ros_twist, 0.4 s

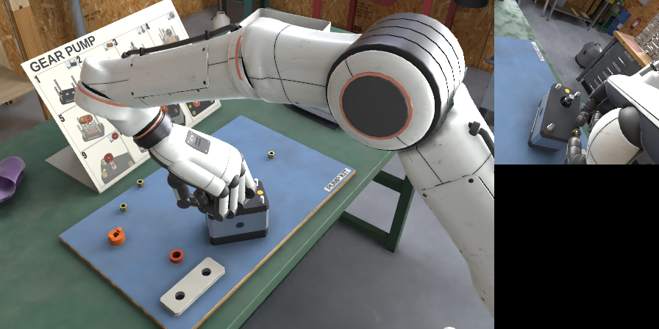R 594 -58 99, 0 0 -100, -86 -50 0, 9, tips 24 45 154, 25 88 157, 9 62 105, -14 57 93, -31 56 85. Base. Camera 199 396 708, 44 -62 -64, -82 -58 0

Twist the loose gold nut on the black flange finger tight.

twist: {linear: {x: -0.004, y: 0.000, z: 0.000}, angular: {x: 0.00, y: 0.00, z: 0.37}}
gripper: {position: 0.009}
thumb: {thumb_x: 0.000, thumb_y: 0.000, thumb_z: 0.000}
index: {index_x: 0.000, index_y: 0.000, index_z: 0.000}
middle: {middle_x: 0.000, middle_y: 0.000, middle_z: 0.000}
ring: {ring_x: 0.000, ring_y: 0.000, ring_z: 0.000}
little: {little_x: 0.000, little_y: 0.000, little_z: 0.000}
cmd_vel: {linear: {x: 0.000, y: 0.000}, angular: {z: 0.000}}
